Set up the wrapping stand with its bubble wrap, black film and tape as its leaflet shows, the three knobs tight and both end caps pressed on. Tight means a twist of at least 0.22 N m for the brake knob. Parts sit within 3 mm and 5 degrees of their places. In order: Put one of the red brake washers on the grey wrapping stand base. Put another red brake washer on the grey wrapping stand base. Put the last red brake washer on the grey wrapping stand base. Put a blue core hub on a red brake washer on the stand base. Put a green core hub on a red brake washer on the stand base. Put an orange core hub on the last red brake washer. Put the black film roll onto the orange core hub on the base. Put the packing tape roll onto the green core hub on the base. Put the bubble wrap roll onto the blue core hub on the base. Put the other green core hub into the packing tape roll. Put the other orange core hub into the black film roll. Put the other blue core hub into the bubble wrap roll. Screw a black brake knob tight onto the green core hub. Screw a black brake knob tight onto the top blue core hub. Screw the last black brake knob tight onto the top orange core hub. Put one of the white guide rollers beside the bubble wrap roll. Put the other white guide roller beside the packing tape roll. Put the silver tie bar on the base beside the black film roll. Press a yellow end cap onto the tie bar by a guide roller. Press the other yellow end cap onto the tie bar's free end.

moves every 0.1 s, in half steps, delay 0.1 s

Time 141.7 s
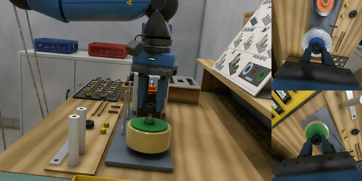C514 R512547394501600500408501540033e433485411 L516531464500600500400500506034e447479503

L498500499500500500500
hold
hold
hold
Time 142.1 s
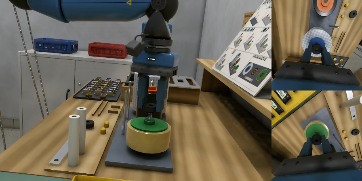C514 R512547394501600500408501540033e433485411 L516531464500600500400500506034e447479503

hold
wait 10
L500500500500506500500
L500500500500520500500
L498500499500528500500
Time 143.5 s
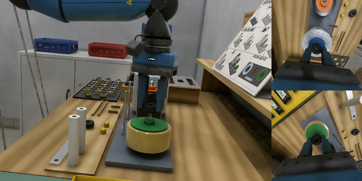C514 R512547394501600500408501540033e433485411 L516531464500600500401500513034e447479503

L498500499500530500500
L498500499500530500500
L498500499500530500500
L498500499500530500500
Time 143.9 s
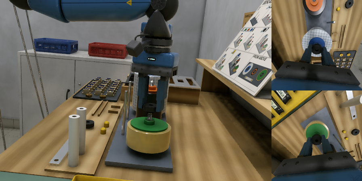C514 R512547394501600500408501540033e433485411 L516531464500600500407500536034e447479503

L498500499500530500500
L498500499500530500500
L498500499499530502500
L498500499499530502500
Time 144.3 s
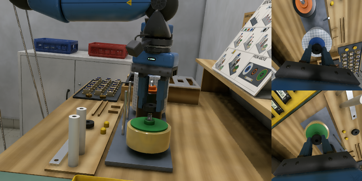C514 R512547394501600500408501540033e433485411 L516531464500600500417500556034e447479503

L498500499500530500500
L498500499500530500500
L498500499500530500500
L498500499500530500500
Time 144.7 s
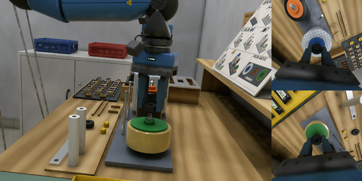C514 R512547394501600500408501540033e433485411 L516531464500600500433500574034e447479503

L498500499500530500500
L498500499500530500500
L498500499500530500500
L498500499500522500500
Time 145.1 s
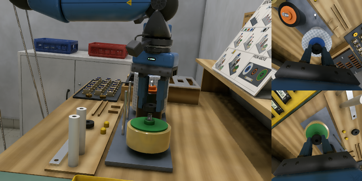C514 R512547394501600500408501540033e433485411 L516531464500600500452500588034e447479503

L498500499500510500500
hold
hold
L498500499499516502500
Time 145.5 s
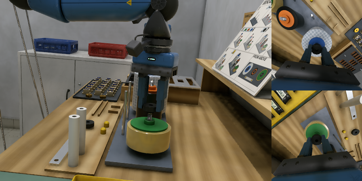C514 R512547394501600500408501540033e433485411 L516531464500600500458500591034e447479502

L498500499499548502500
L498500499500568500500
L498500499500574500500
L498500499498576499500
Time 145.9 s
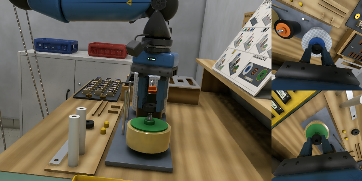C514 R512547394501600500408501540033e433485411 L516531464500600500501500600034e447478502

L498500499498574499500
L498500499500574500500
L498500499500576500500
L498500499499576502500
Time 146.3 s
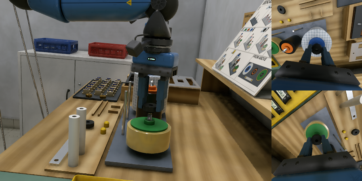C514 R512547394501600500408501540033e433485411 L516531463500600500555500583034e447479503

L498500499500574500500
L498500499500574500500
L498500499500576500500
L498500499500576500500
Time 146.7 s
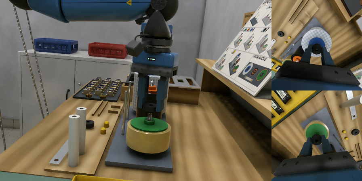C514 R512547394501600500408501540033e433485411 L516531463500600500592500539034e447479503

L498500499500574500500
L498500499500574500500
L498500499500574500500
L497500501500574500500
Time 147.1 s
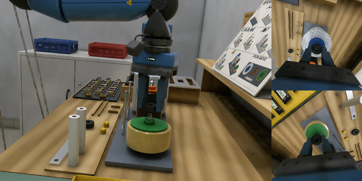C514 R512547394501600500408501540033e433485411 L516531463500600500598500482034e447479503

L497500501500576500500
L498500499500576500500
L498500499500574500500
L498500499499574502500
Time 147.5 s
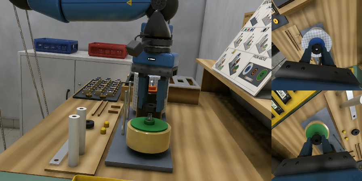C514 R512547394501600500408501540033e433485411 L516531463500600500572500431034e447479503

L498500499499576502500
L497500501498576499500
L497500501498574499500
L498500499500558500500
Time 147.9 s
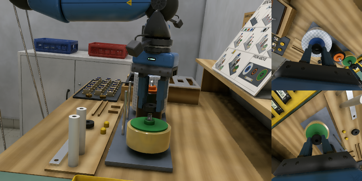C514 R512547394501600500408501540033e433485411 L516531464500600500523500403034e446479503

L498500499500528500500
hold
hold
L500500500500500500518
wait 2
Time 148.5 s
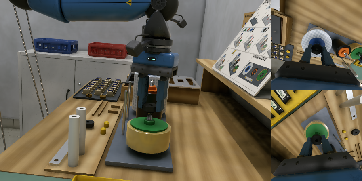C514 R512547394501600500408501540033e433485411 L516531464500600500510500401034e447479503

hold
hold
hold
hold
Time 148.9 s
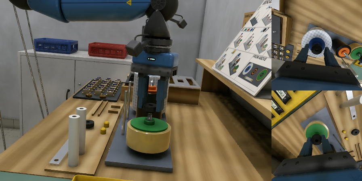C514 R512547394501600500408501540033e433485411 L516531464500600500510500401052e447479503

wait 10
L498498499500486500500
L498498499500462500500
L500500500500446500500
L499500502500440500500
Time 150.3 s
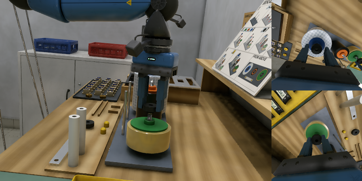C514 R512547394501600500408501540033e433485411 L516531463500600500529500404052e447479503

L499500502500440500500
L500500500500440500500
L500498500500440500500
L500498500500440500500
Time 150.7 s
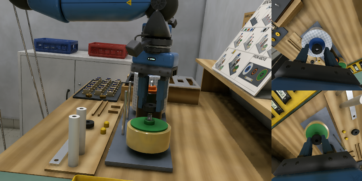C514 R512547394501600500408501540033e433485411 L516531463500600500569500428052e447479503

L499500502502440501500
L499500502502440501500
L500500500500442500500
L500500500500442500500
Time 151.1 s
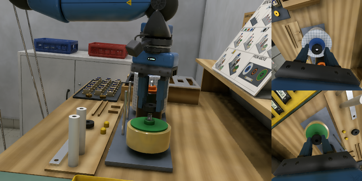C514 R512547394501600500408501540033e433485411 L516531464500600500594500467052e447479503

L500498500500440500500
L500498500500440500500
L498500499500440500500
L498500499500440500500
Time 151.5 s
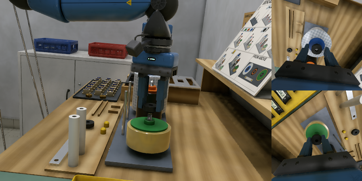C514 R512547394501600500408501540033e433485411 L516531464500600500599500513052e447479503

L500500500500440500500
L500500500500440500500
L500498500500440500500
L500498500500442500500
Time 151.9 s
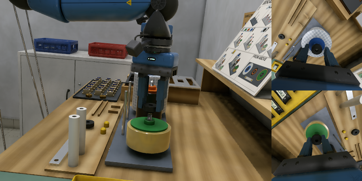C514 R512547394501600500408501540033e433485411 L516531463500600500579500561052e447479502

L500500500500442500500
L500500500500440500500
L500500500500440500500
L499500502500440500500
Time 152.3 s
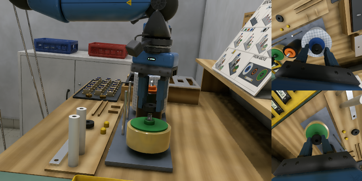C514 R512547394501600500408501540033e433485411 L516531463500600500549500587052e447478502

L499498502500440500500
L498498499500440500500
L498500499500440500500
L500500500500454500500
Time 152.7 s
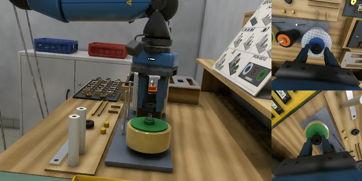C514 R512547394501600500408501540033e433485411 L516531464500600500504500600052e447479503

L500500500500480500500
hold
hold
hold
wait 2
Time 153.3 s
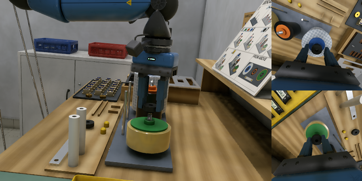C514 R512547394501600500408501540033e433485411 L516531464500600500490500599052e447478503

hold
L500498500500500500493
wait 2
L500500500500500500493
L500500500500500500493
L500500500500500500493
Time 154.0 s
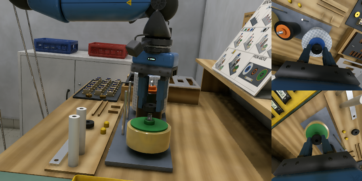C514 R512547394501600500408501540033e433485411 L516531463500600500490500599038e447478502

L500500500500500500493
L500500500500500500493
hold
hold
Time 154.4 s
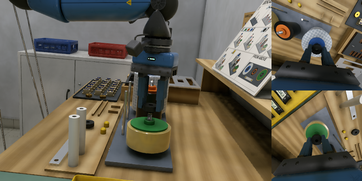C514 R512547394501600500408501540033e433485411 L516531464499600500490500599034e447478502

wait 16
L498500499500518500500
L498500499500548500500
L498500499500568500500
L500500500500574500500
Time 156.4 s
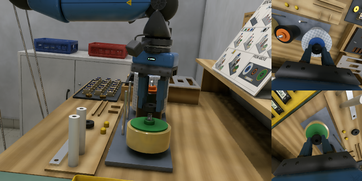C514 R512547394501600500408501540033e433485411 L516531463500600500514500599034e447478502

L500500500500574500500
L500500500500576500500
L500500500500576500500
L500500500500574500500
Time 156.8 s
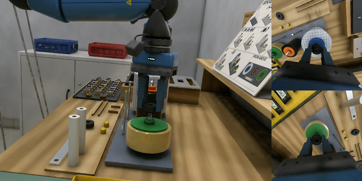C514 R512547394501600500408501540033e433485411 L516531463500600500566500575034e447478502

L498500499500574500500
L498500499500576500500
L498500499499576502500
L500498500499574502500
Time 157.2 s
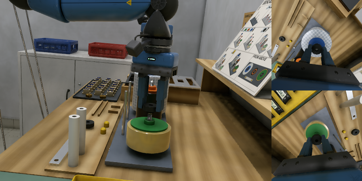C514 R512547394501600500408501540033e433485411 L516531463500600500597500526034e447478502

L500498500500556500500
L500498500500526500500
hold
hold
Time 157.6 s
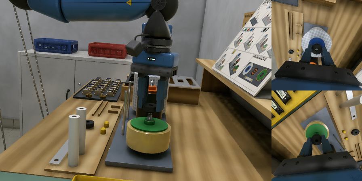C514 R512547394501600500408501540033e433485411 L516531463500600501600501493034e447478502

L500498500500500500518
hold
hold
hold
hold
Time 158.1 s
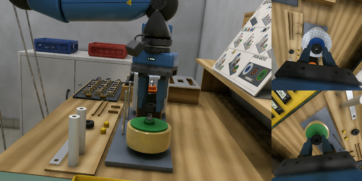C514 R512547394501600500408501540033e433484411 L516531463500600501600500493052e447478502

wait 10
R500500500
R500502500
R500504500
R500504500
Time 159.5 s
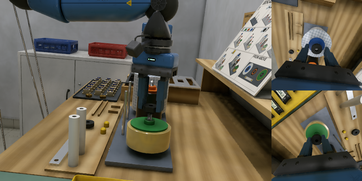C514 R512548394501600500408501540033e434484411 L516531463500600501600500493052e447478502

R498504499
R498504499
R500506500
R500506500
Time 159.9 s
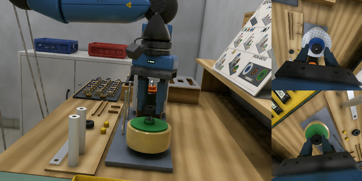C514 R512549394501600500408501540033e434484411 L516531463500600501600500493052e447478502

R500506500
R500504500
R500502500
R500502500
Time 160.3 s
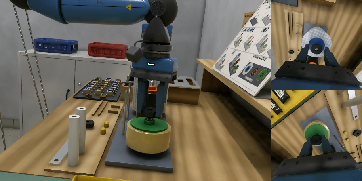C514 R512550394501600500408501540033e434484411 L516531463500600501600500493052e447478502

hold
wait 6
L500500500500500500492
R500500500 L500504500
R500500500500504500500 L498508499500496500500
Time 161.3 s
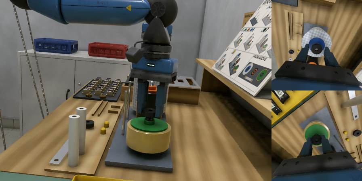C514 R512551394500600500408500540033e434484411 L516531463500600501600500493052e447478502

R500500500500528500500 L498506499500476500500
R500502500500554500500 L500502500500452500500
R500502500500580500500 L500500500500430500500
R500502500500598500500 L500500500500414500500
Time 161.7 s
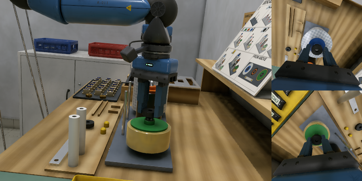C514 R512551394500600500424500565033e434484411 L516532463499600500598500519044e447478502

R500502500500604500500 L500500500500408500500
R500502500500606500500 L501500498500408500500
R500502500500606500500 L501500498500408500500
R500502500500608500500 L501498498500408500500
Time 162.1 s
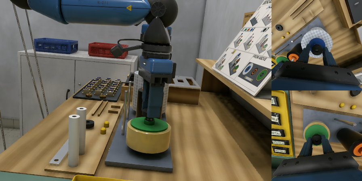C514 R512551394500600499494501600033e434484411 L516532463499600500562500578044e447478502

R500500500500608500500 L500498500500408500500
R499500502500606500500 L500498500500406500500
R499500502500606500500 L500500500500406500500
R499500502500606500500 L500500500500408500500
